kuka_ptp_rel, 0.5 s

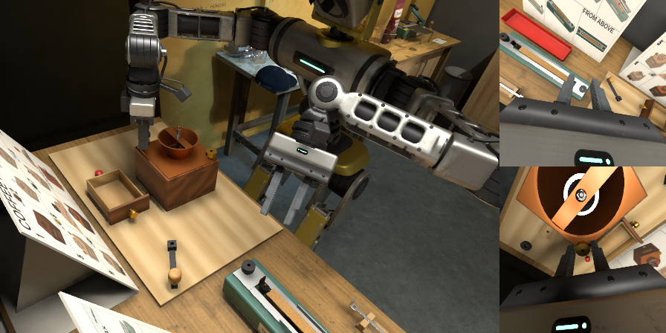R joints 87 39 -81 97 -92 97 -86, 464 -165 130, 1 0 -100, 59 81 1, 30. L joints 101 54 -89 129 -121 96 92, 462 225 215, 63 23 -74, 34 -94 0, 30. Torso joints 378. Base. Camera 854 452 643, -63 -49 -61, -70 70 16

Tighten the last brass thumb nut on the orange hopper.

R: PTP_REL {A1 -0.07, A2 -0.14, A3 0.06, A4 -0.08, A5 -0.19, A6 0.24, A7 -40.31}
L: PTP_REL {A1 -0.06, A2 0.00, A3 -0.04, A4 0.02, A5 -0.08, A6 -0.03, A7 0.04}
